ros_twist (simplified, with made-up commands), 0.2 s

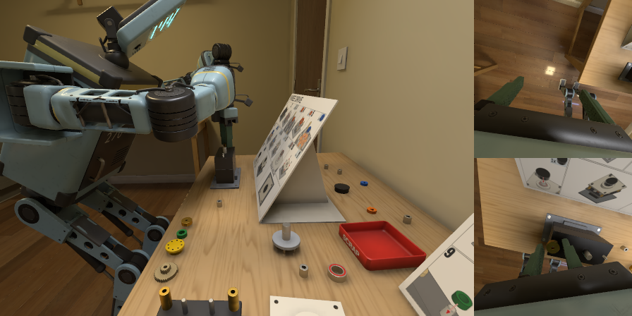R 486 -4 114, 0 1 -100, 46 -89 -1, 36. L 448 363 248, 0 0 -100, 0 -100 0, 110. Base. Camera 570 -757 297, -6 95 -30, 100 5 -5

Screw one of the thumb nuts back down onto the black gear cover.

right_twist: {linear: {x: 0.001, y: 0.003, z: -0.001}, angular: {x: 0.04, y: -0.01, z: 1.17}}
right_gripper: {position: 0.036}
left_twist: {linear: {x: 0.000, y: 0.000, z: 0.000}, angular: {x: 0.00, y: 0.00, z: 0.00}}
left_gripper: {position: 0.110}
cmd_vel: {linear: {x: 0.000, y: 0.000}, angular: {z: 0.00}}
